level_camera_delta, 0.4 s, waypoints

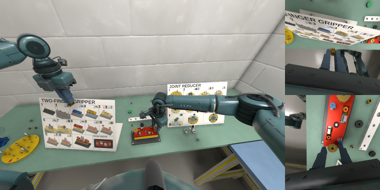R 79 497 327, 0 100 0, -51 0 86, 34. L -316 267 306, 0 100 0, 100 0 -9, 12. Base. Head 5 38. Camera 596, 0 62 79, 100 0 0

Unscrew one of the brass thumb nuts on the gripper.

R500501500500549500466 L500500500500500500488 B500500500
